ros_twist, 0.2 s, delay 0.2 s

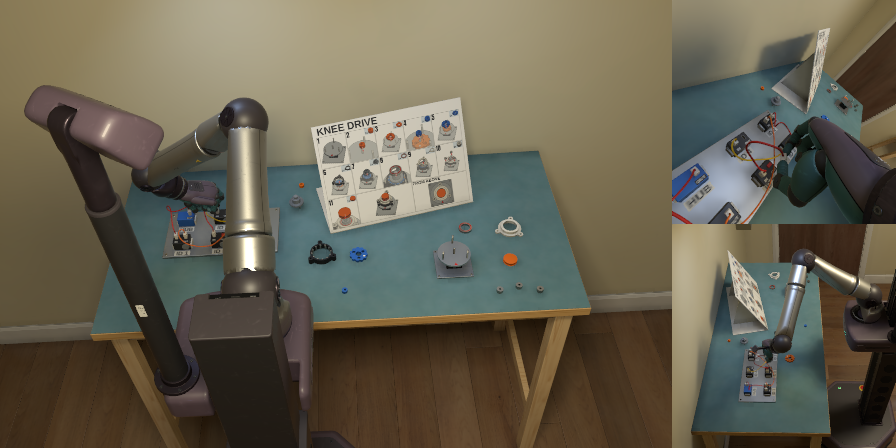R 519 183 138, 12 3 -99, 33 -95 1, 2, tips 18 34 107, 18 57 108, 7 45 63, -10 43 56, -22 42 51. Base. Camera -791 -227 1429, 69 4 -72, -1 -100 -7

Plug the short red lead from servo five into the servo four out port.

twist: {linear: {x: 0.080, y: -0.033, z: -0.012}, angular: {x: 0.16, y: -0.26, z: 0.64}}
gripper: {position: 0.000}
thumb: {thumb_x: 0.000, thumb_y: 0.000, thumb_z: 0.000}
index: {index_x: 0.000, index_y: 0.000, index_z: 0.000}
middle: {middle_x: 0.000, middle_y: 0.000, middle_z: 0.000}
ring: {ring_x: 0.000, ring_y: 0.000, ring_z: 0.000}
little: {little_x: 0.000, little_y: 0.000, little_z: 0.000}
cmd_vel: {linear: {x: 0.000, y: 0.000}, angular: {z: 0.00}}
